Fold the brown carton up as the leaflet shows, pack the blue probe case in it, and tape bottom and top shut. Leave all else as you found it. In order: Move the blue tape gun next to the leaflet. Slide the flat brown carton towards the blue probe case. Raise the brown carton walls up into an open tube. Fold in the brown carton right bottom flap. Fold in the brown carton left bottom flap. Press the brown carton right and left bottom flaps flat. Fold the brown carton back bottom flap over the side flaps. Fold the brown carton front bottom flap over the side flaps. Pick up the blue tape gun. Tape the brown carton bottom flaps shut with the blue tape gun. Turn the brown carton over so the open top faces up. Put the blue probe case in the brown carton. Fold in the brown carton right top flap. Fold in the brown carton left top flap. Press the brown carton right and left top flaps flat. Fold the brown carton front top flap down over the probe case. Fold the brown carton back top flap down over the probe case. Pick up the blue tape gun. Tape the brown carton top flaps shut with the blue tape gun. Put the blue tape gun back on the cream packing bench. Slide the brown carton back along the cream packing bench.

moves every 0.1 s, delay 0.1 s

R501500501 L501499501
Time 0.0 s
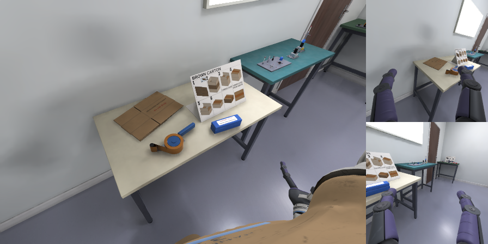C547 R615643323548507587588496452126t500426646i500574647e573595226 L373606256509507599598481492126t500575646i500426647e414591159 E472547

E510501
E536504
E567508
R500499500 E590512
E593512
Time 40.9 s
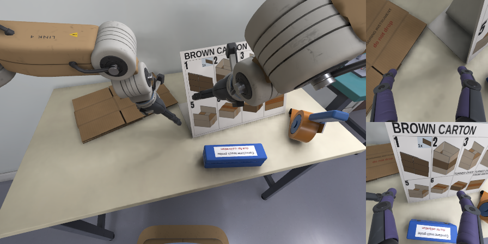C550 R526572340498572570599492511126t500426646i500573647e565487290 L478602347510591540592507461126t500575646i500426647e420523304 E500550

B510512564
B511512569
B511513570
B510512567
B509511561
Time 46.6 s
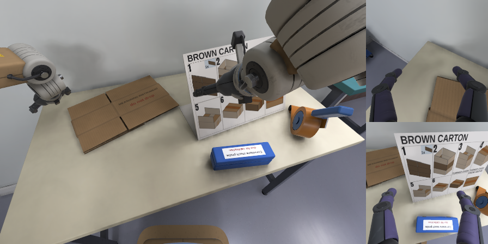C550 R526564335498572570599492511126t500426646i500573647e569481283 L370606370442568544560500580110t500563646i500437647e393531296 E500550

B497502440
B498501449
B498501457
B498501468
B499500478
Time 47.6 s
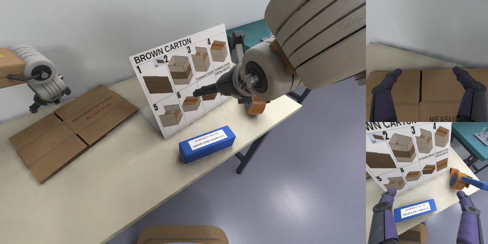C550 R526564335498572569599492511126t500426646i500573647e569481283 L370607370442568544560500580110t500563646i500437647e393531296 E500550

L491508515501501502500
L482519530502502503500
L484525526502502503500
L492525513
L499520502
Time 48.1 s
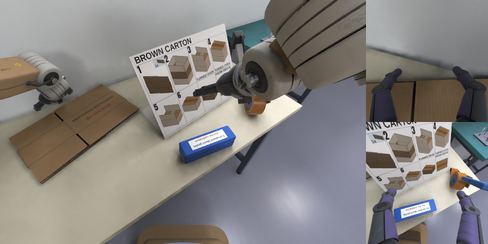C550 R526564335498572569599492511126t500426646i500573647e569481282 L365614379440566546561501579110t500563646i500437647e400540299 E500550

L504513497
L507506494
L510501491500501499500
L513498490499504498500
L515498489499507499500
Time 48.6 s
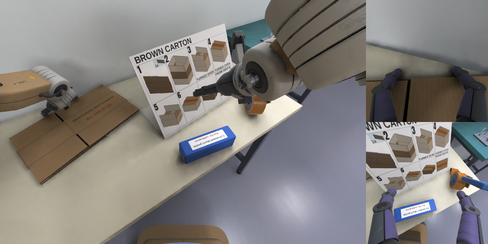C550 R526564335498572569599492511126t500426646i500573647e569481282 L366621379441566547562500578110t500564646i500437647e401544299 E500550

L520498486499510499500e478492490
L525497482498512498500
L526497479497511497500
L526498477497510497500
L524498476497506498500
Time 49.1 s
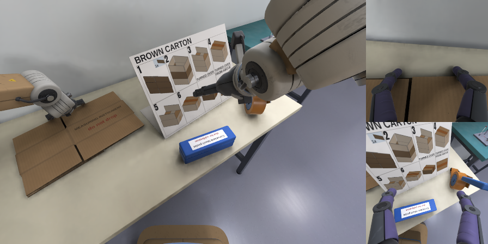C550 R526564335498572569599492511126t500426646i500573647e569481283 L378621371452569555575500566110t500564646i500437647e389538294 E500550

L522498476497503498500
L521498476497502498500
L521498475497502498500i500500499
L522498474497501498500
L521498474497501498500
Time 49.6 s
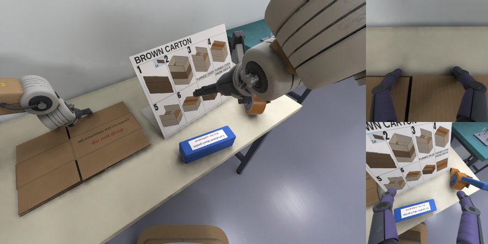C550 R526564335498572569599492511126t500426646i500573647e569481283 L390621358460573555580500559110t500564646i500437647e385535291 E500550

L522499474496502498500
L522498475496502498500
L522498475497501498500e508494508
L522498474497501498500e510495508
L522499473496501498500e514495508
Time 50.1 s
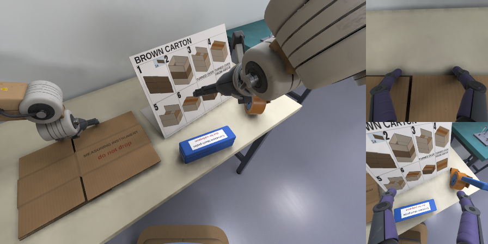C550 R526564335498572569599492511126t500426646i500573647e569481283 L402621345465578552582500557110t500564646i500437646e387534292 E500550

L520499475496501498500e515491509
L512498485e511492507
L505498494i500500501
hold
hold
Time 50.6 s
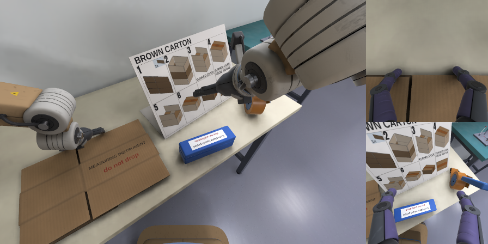C550 R526564335498572569599492511126t500426646i500573647e569481283 L409621335467581549583500555110t500564646i500437646e392531296 E500550

hold
hold
hold
L502499500
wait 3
R501497499 L501496499i500500499
